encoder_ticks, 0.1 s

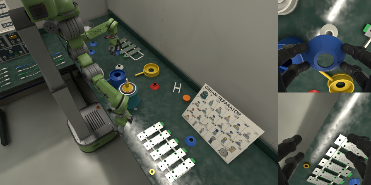R joints 88 -6 60 52 130 134 12, 97 -642 987, 0 0 -100, 86 51 0, 79, tips 19 -47 147, 18 48 147, -18 48 147, -18 -48 147. L joints -27 -14 47 79 121 146 -3, 417 22 972, 0 0 -100, 88 48 0, 53, tips 19 34 139, 18 -35 139, -18 -34 138, -18 36 139. Torso joints 843. Base. Camera -102 -1126 1919, 35 54 -77, 83 -56 -2
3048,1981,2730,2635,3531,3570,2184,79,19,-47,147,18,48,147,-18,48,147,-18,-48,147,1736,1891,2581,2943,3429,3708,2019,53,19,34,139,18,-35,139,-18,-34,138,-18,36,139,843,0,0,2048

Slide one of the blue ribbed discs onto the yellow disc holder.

3048,1981,2730,2635,3531,3570,2183,79,19,-47,147,18,48,147,-18,48,147,-18,-48,147,1683,1961,2599,2868,3403,3743,1998,39,19,24,136,18,-17,134,-18,-18,134,-18,15,132,843,0,0,2048
